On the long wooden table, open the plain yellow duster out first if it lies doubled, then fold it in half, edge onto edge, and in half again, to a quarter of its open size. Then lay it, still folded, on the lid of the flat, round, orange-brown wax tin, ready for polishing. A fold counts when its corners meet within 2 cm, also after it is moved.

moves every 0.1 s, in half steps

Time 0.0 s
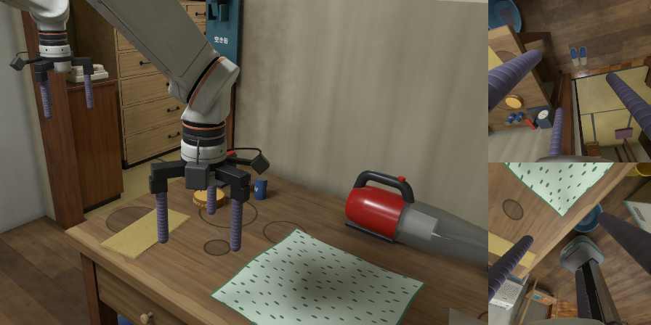C524 R487597389500600500580500441116e443476321 L385581499500600500419500559116e323479432

R497498500500500500497 L497498500500500500497
R495500504503498500500 L501502494499498498500
R492502509504494502488 L509506488495494497488
R489506519508488504500 L518514478491486495500
R483510531512482506490 L528522468487480493490
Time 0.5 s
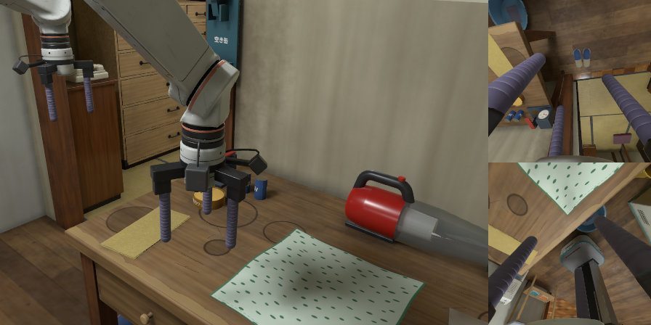C524 R486598392497600504584505446099e445477320 L389584496503600495415505553098e323480433

R480514539515478506500 L536528459483476491500
R478514540518476506491 L541530455479474489491
R477514541519476508500 L541530455479472489500
R477514541519476508490 L539530456480472488490
R477514541518474506500 L541530455480474488500
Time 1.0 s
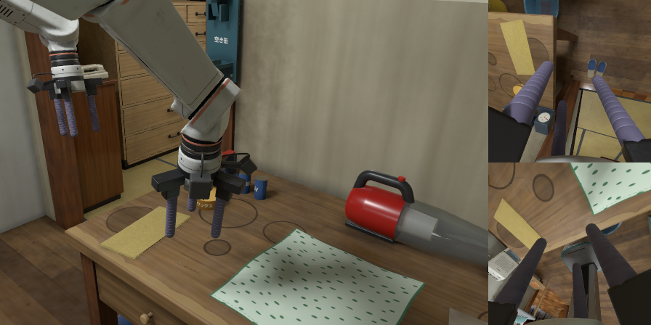C524 R480603404488597519593518469075e454486316 L401592484516596479406522527074e325485437

R475514543518474506490 L541530455480474488491
R475514543519476508500 L541530458480472488500
R475514540517476509491 L541528458480472488490
R475514540517474509500 L541528458479474489500
R475514540519476508490 L542526457480474488490
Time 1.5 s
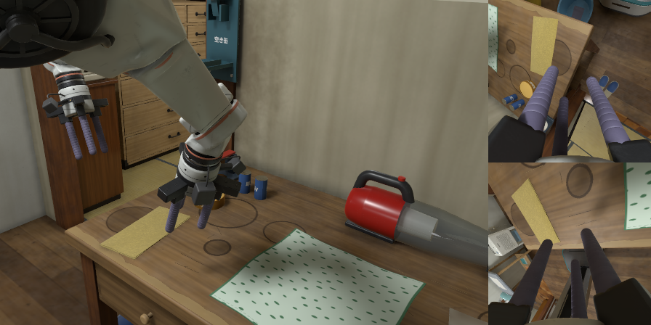C524 R474608416474592530596528497050e463499315 L413601472533588467406534497049e326490442

R475514540519476508500 L541528458480472488500
R475512540519476508490 L541528458480472488491
R475514540518476506500 L542528459480474488500
R475514540518476506491 L542528459480474488490
R475514540519476508500 L540528461479472489500
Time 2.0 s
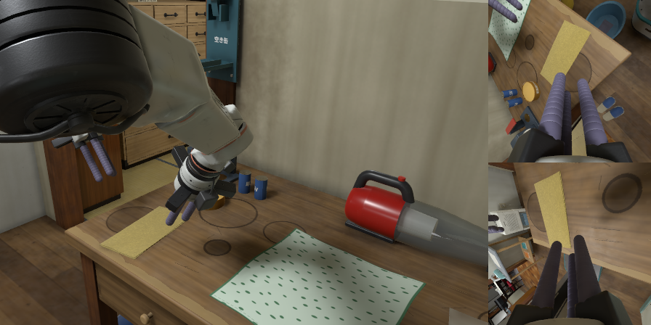C524 R468612427460584537591533524025e469512318 L425610460551577462415539466025e326496447

R474512538519476508491 L540526461479472489492
R476512537519476508500 L540526461481474489500
R477512536516478508497 L537526463483476488496
R481510528512482506500 L531518471485480491500
R485504520510486503500 L520512480489486493500
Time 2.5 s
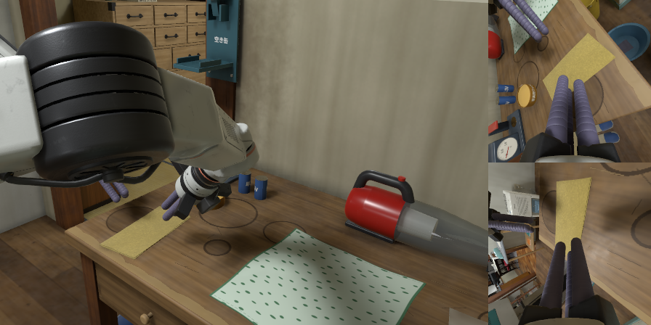C524 R462616436447575538582534547013e472525325 L436617451565566463428538442013e325506453

R490500510507492502500 L510504490495492497500
L501500494499496498500
hold
L497498500
hold
hold
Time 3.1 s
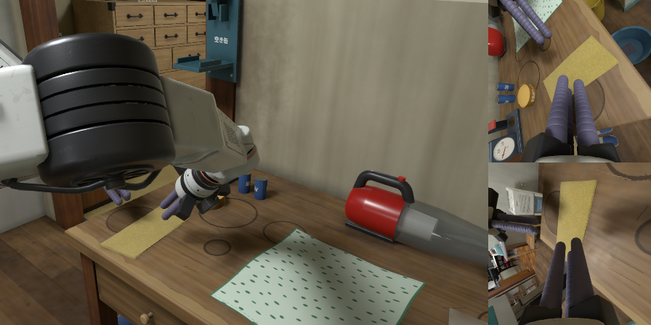C524 R462616437445574539580534549013e472527326 L437617450567565464430538439013e324508455

R496498498
R494496499 L496496498
hold
L496496498499500498500
hold
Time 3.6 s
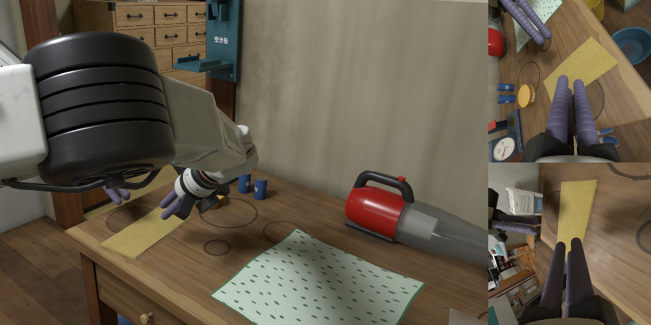C524 R462616437445574539580534549013e472526326 L437617450567564464431538439013e324508455

hold
R494510502 L503510500
R492526506 L508526501
R493544513e500534526 L514542502
R492554516e499540531 L518548501
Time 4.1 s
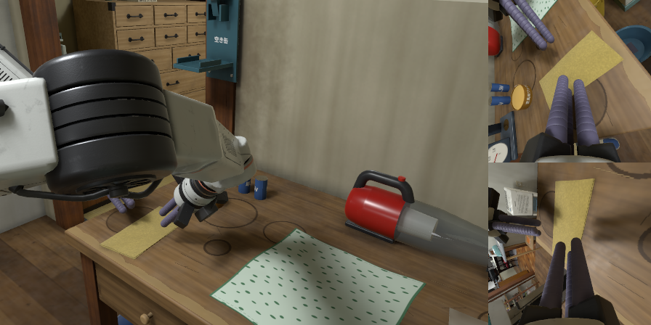C524 R460624439445574538580534549013e472530329 L439624450567564463430538439013e326513456

R490548513e497532528 L516542500
R492530509e497524525 L508528501
R494512505e497514512 L502512499
hold
hold
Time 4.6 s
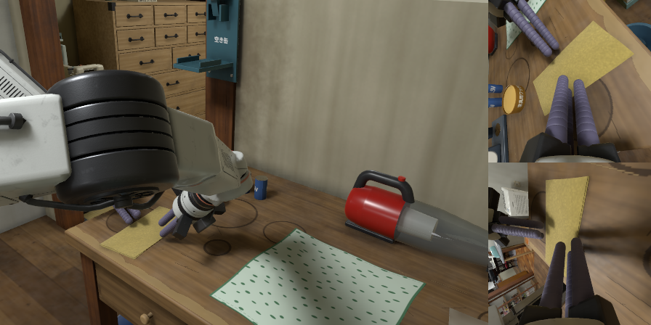C524 R459630441445574539580534549013e471535333 L442630450567564463431538439013e330520457

R499498498 L497500500
hold
R497502500 L497502500
R497504500 L497504500
R497506500 L497506500
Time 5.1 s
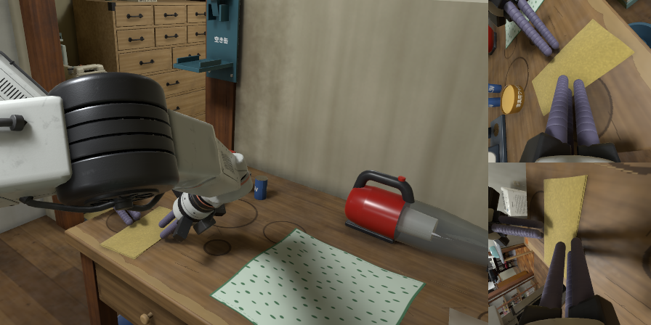C524 R460631441445574539580534549013e471535333 L442631451567564464431538439013e330520457

R497506500 L497508500
R497506500499502498500 L497508500
R497498500500500500500 L497496500
hold
R497498500500500500500
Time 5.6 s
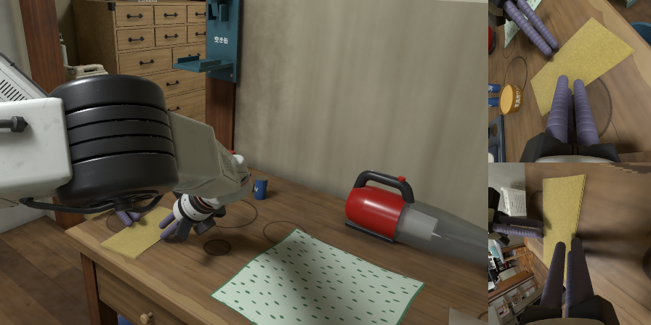C524 R460632441445574539580534549013e471536333 L442632451567564464431538439013e330521457

hold
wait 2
R497496500 L499500498
R497496500500500497500 L498502497
R496494501 L498504497
R492494503 L496504498
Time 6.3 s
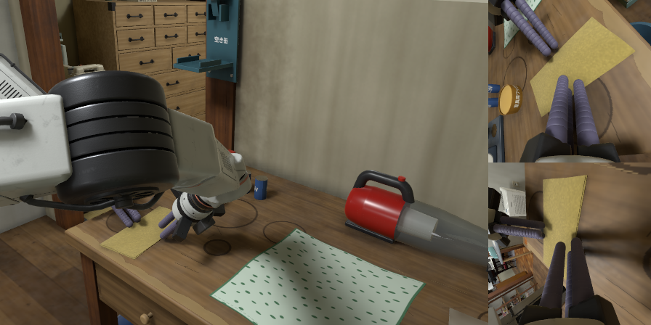C524 R459631441446575539581533549013e471535333 L442632450568564464431538439013e330522457

R483496508
R476498511
R471498512
R471498512 L496504498501500502500
R470498513
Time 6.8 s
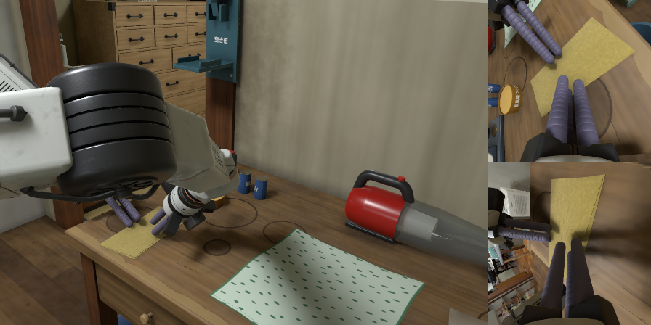C524 R454631444446575539581533549013e470534336 L442632450568564464431539439012e330522457

R473498514
R474498513
R477498510
hold
R493500501 L499504498
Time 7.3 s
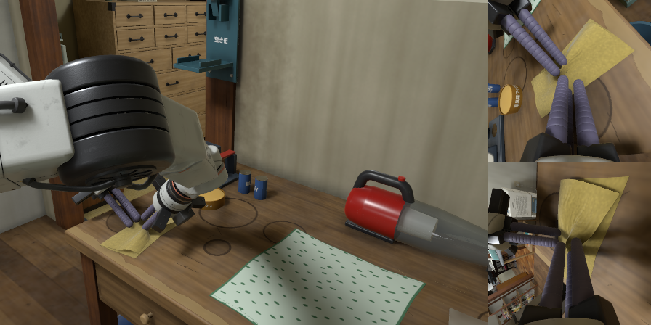C524 R448631448446575539581533549013e469533338 L442632450568564464431539439012e330521457

hold
hold
hold
hold
R512496499 L496486498
R527492502 L498466497
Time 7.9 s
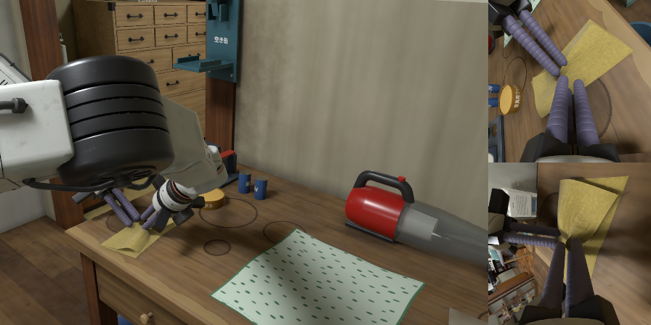C524 R449631448446575539581533549013e469533338 L442631450567565464430538439013e330520457

R540488515 L513454490
R547488527 L528458481
R538494529 L542474472
R521500524 L551494470
R505504513 L548512470
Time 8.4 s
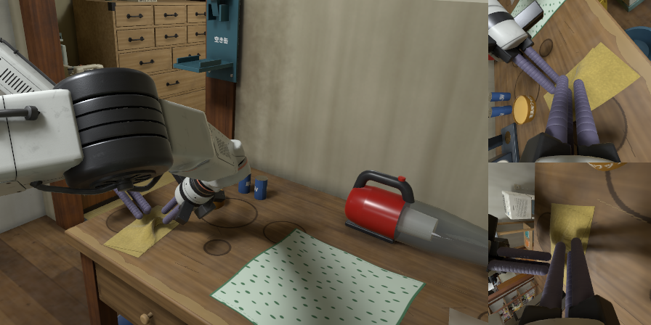C524 R459629454446575538580533549013e468537344 L451624445567565464430538439013e336516451

R498506507 L541524475
R495508504 L528530483
R496508501 L514528492
R497506500 L499520498
R496506498 L488510504
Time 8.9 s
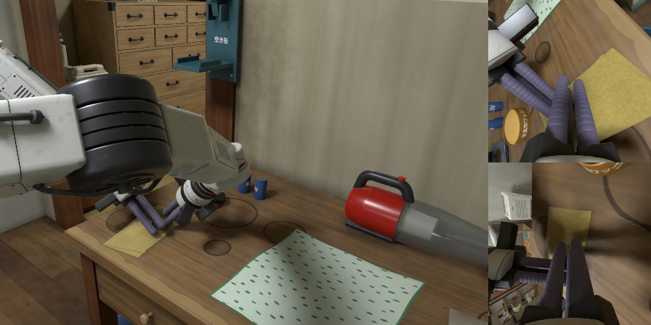C524 R459631455446575539581533549013e467538346 L458631441567565464430538439013e342524449

L477504510
L471500515
L469498519
L468500518
L468500518
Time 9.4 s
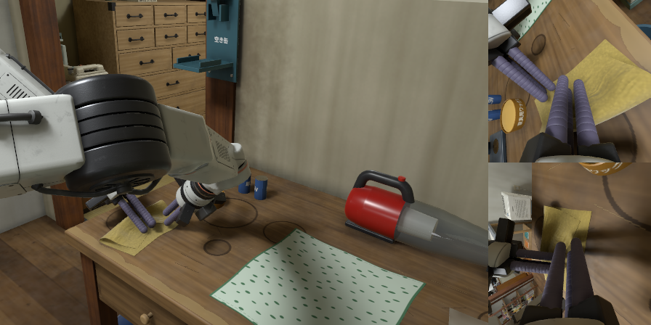C524 R459631455446575539581533549012e467539346 L451632445567565464431538439013e337523453

L470498516
L473498514
L477498510
L487498505
L494498502
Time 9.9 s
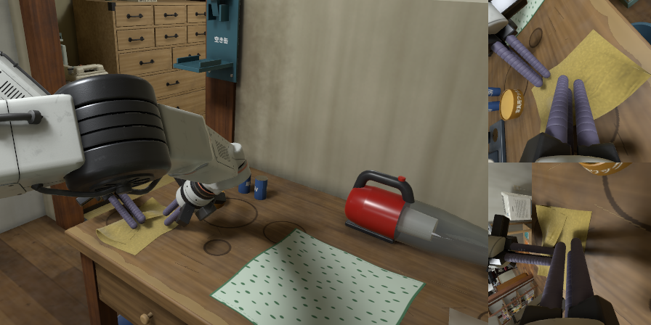C524 R459631455446575539581533549013e467539346 L445631448567565464431538439013e332522456

hold
hold
hold
L495500504
L492500509
L489498511
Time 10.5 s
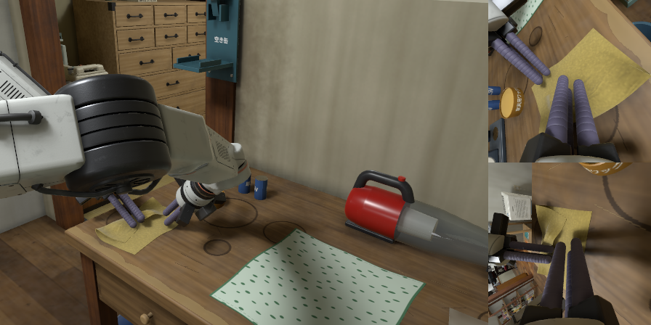C524 R459631455446575539581533549012e467539346 L444631450567565464430538439013e332522456

R496504498 L489498511
R493496495
R485488491
R467488480 L496498501
R452492469 L497496502
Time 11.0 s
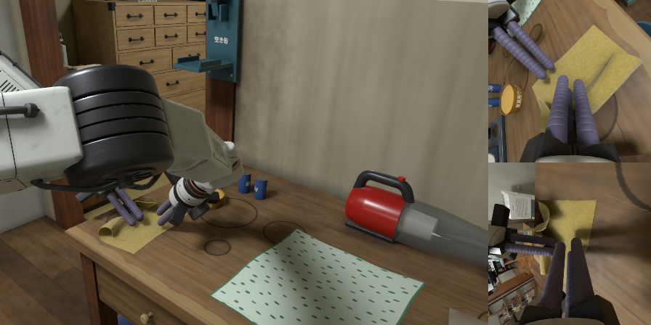C524 R454630452446575539581533549013e468536343 L443632451567565464430538439013e331522457

R458500472
R475506484 L498498501
R488512494
R496512498
L496498501
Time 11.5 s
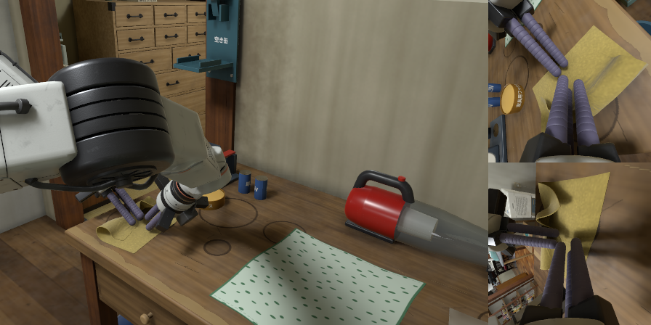C524 R450631449446575539581533549012e469534340 L443631452567565464430538439013e331522456

R498508497 L494498502500500500514
R502508496 L492496503
R505508493 L488494504500500500530
R508508491 L487494505
R511508491 L485498504500500500515
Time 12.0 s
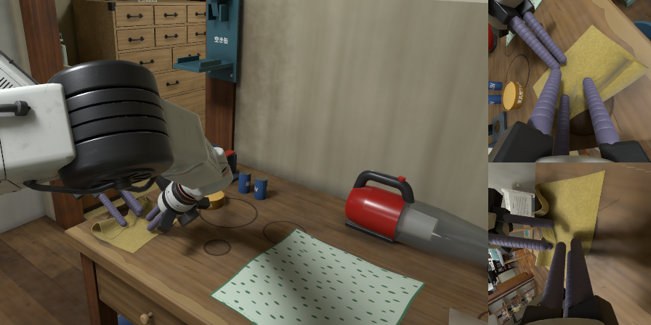C524 R451631448446574539580533549012e469534340 L441630453567564464431538439047e329521457

R513508490 L487494505
R513508490 L484496505500500500517
R513508490 L487494505
R513508490 L484496505501500502514
R515508490 L483496508
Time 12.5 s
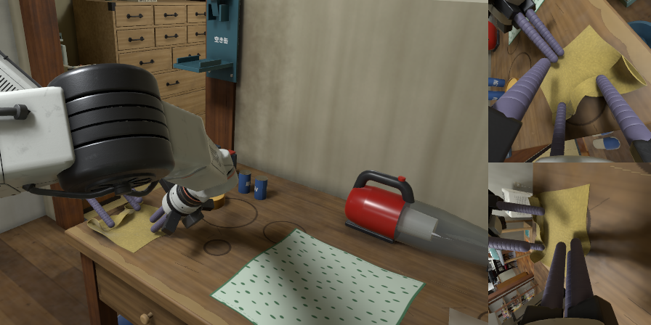C524 R453631447445574539580533550012e470535338 L437628455568564464431539439085e326519458

R517508489 L477498510500500500503
R517508486 L470498516
R519508485 L460498521500500500503
R522506486 L456496522e481490505
R522502486 L458494521e482488504
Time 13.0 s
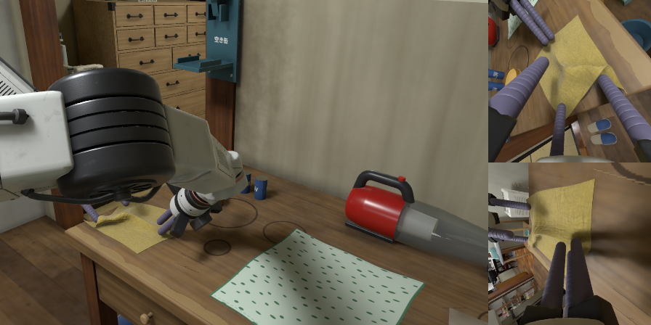C524 R458631445446574539580533549012e470535337 L428628460568564464431539439091e320517460

R517484486 L473478514e484482500
R511462491 L483462508e491474495
R505448496 L490456500e495472491
R501452494 L494458499e498476491
R499472496 L496476498e502492496
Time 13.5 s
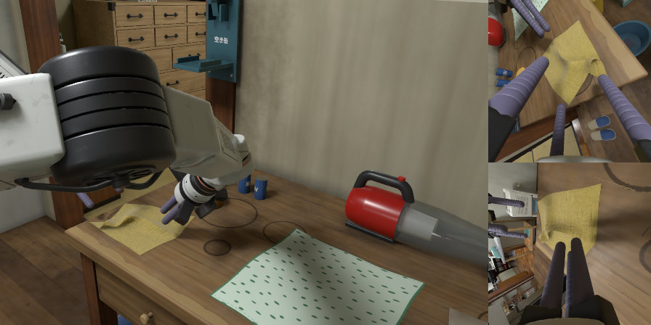C524 R461622443446575539581533549013e471530333 L425618461568564464431539439091e315509459

Le506502498
L498500501
hold
hold
hold
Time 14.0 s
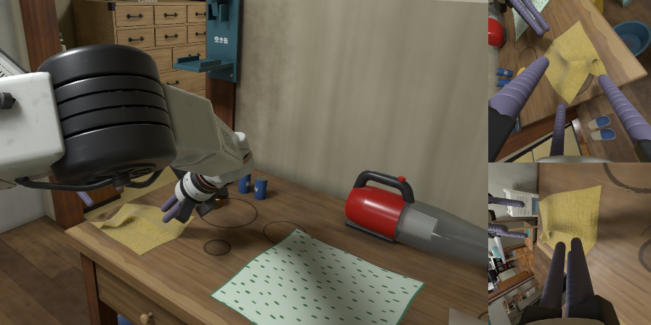C524 R461622443446575539581533549013e471530333 L425618462568564464431539439091e315508459

hold
hold
hold
R480498498501500502500 L504502502500500500488
R460498498504500505500 L509506505500498500468
R446498499505500506500 L513510507500494500500
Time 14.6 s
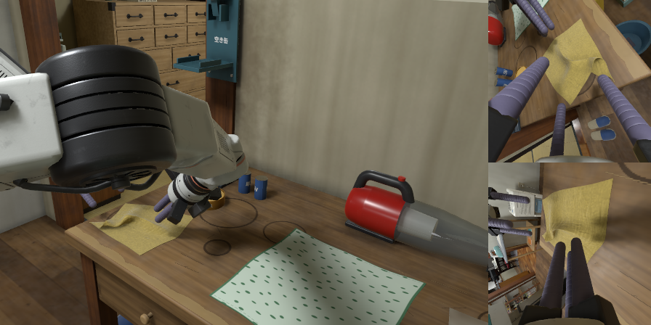C524 R455622443444573540580534550013e471530332 L426620463568564465432538438082e316509459

R438498498503500508500 L516512510500494500460
R435500498505500509500e504512492 L517512512500494500469
R435500498506500508500e505518491 L519512511500492500469
R435500498506500508500 L519512511500492500500
R436500499506500508500 L517514509500494500491
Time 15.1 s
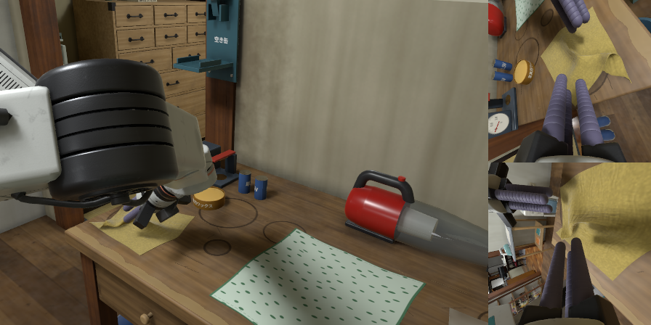C524 R438622443439566543577537551013e472532329 L432624466570565469436538433014e320514459

R446512499505500506500 L515518509
R457524501 L509522505502496499500
R468528502 L505522503
R478524502 L504516502
R487518500 L502512499500500500500
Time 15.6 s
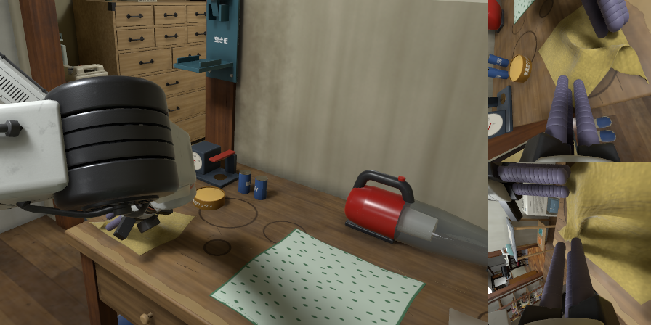C524 R429629443438564544576538552013e472535331 L435630467571564471437538432013e323519460

R494512499 L499510498
R499508498 L497512500
R499510498 L498514501
R499508498 L501510504500504500500
R498506497 L500506510500508500500
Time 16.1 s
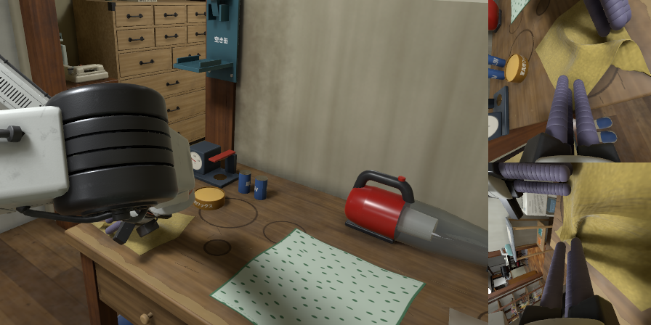C524 R429631443438564545577538552012e472537331 L435632468570564469436538434012e324522460

R498506497498500501500 L503506520500514500500
L505506529500518500500
R496506495 L505506532501520502500
L503506530501520502500
R495506494 L503506530501520502500
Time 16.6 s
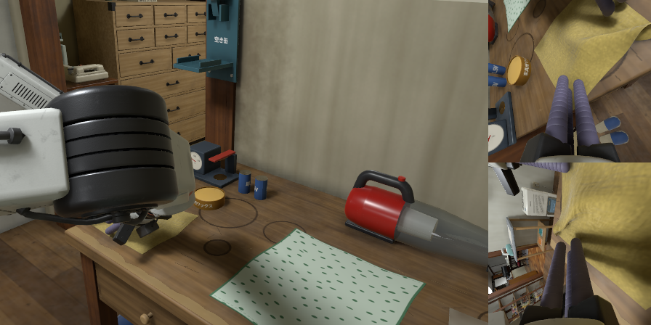C524 R429631443437564545576538552012e472537331 L437632475564564457425538446012e330530459

L503504530501520502500
R495504494 L502504529501518502500
R497500492 L503500526500518500500
R501482492 L501482517500512500500
R505460491 L498460507501506502500
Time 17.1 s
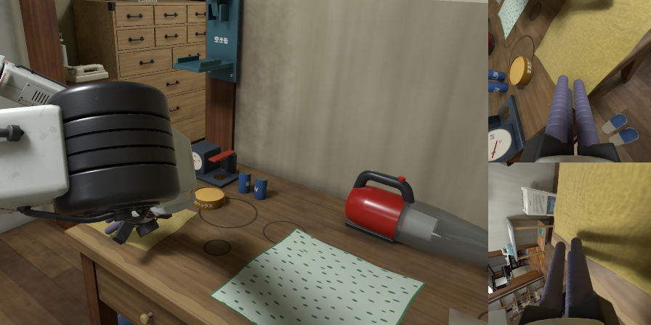C524 R429629442437564544576539552013e472536330 L439630482557564448418538457013e336544457

R505448491 L497448500
R503454490 L496454498
R501474494 L496474498
hold
L497500500
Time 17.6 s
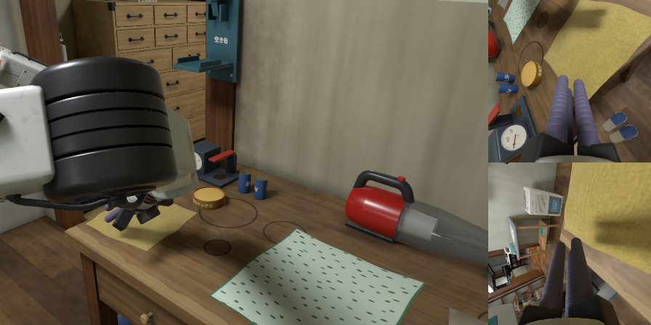C524 R430621440437564544576539552013e472531326 L438623482556565448417538458013e335537457

R498498501
hold
hold
L495496497
L495496497
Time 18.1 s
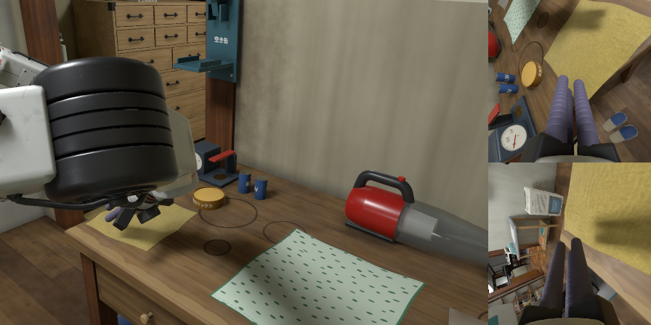C524 R430621441437564544576539552013e472531326 L438622482556565448417538458013e335537457

hold
hold
R503500500498500494504 L497496492499498498504
R510500503494498489513 L497494487499496496513
R517500509489498483500 L498492481498496494500
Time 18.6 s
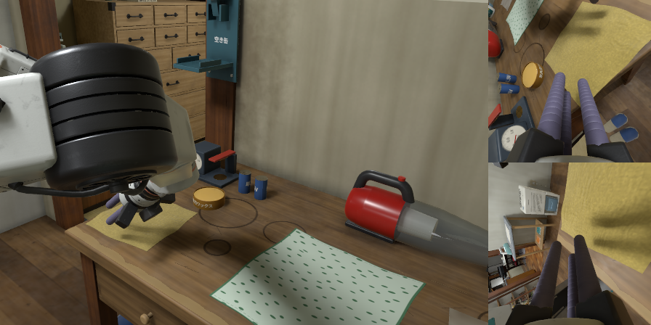C524 R432621441440569542578536551026e472529328 L438622481558563449419539456026e334535458

R525502513484498477510 L497492477496494495510
R531502514482496471500 L498492471496492495500
R533502512481496469510 L498490471496492495510
R535502513481496469500 L497490470495492494500
R537502514481496469510 L498490468495490494510
